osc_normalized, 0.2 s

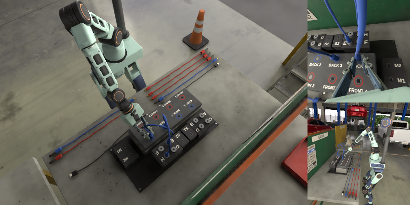R 558 -156 161, 59 16 -79, 26 -97 0, 20. Base. Camera 881 -370 1161, -39 31 -87, 63 78 -1

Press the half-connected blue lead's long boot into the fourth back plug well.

[0.000, -0.001, -0.028, 0.000, 0.000, 0.000, 0.85, 0.000, 0.000, 0.000]
